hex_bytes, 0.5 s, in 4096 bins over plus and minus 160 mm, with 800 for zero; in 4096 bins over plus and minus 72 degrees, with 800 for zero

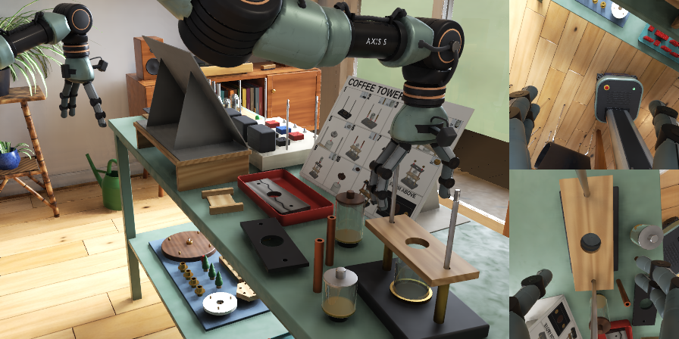R 249 329 755, 0 100 0, -96 0 -27, 100, tips 0 -59 145, 12 57 147, -12 58 147. L -426 332 1253, 0 100 0, 77 0 -64, 126, tips 0 75 145, 12 -74 147, -12 -74 147. Base. Camera 525, 0 36 93, 100 0 0

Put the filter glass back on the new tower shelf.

870BB79238077FB9F35748008697FE8007B87FF80079E7FF7FB8017FE800800800000800800800800800800800800800800800800
